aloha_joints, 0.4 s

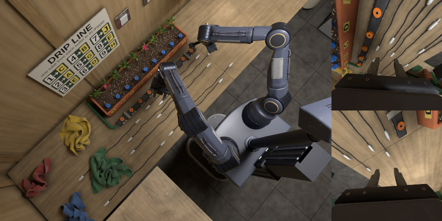R joints 2 40 21 81 -51 87 -31, 514 -236 149, -9 -38 -92, 90 -42 8, 41. L joints -16 44 0 77 -38 81 -33, 526 179 132, -9 37 -92, -90 -42 -8, 41. Torso joints 505. Base. Camera 275 393 1307, 14 -15 -98, -72 -69 0
[-0.287, 0.773, -0.005, 1.342, -0.669, 1.417, -0.578, 0.37, 0.033, 0.691, 0.366, 1.415, -0.894, 1.518, -0.546, 0.37, 0.505, 0.000, 0.000, 0.000]

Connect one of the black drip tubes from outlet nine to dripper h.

[-0.227, 0.818, -0.017, 1.362, -0.808, 1.340, -0.822, 0.26, -0.035, 0.845, 0.352, 1.362, -1.016, 1.498, -0.696, 0.26, 0.505, 0.000, 0.000, -0.001]
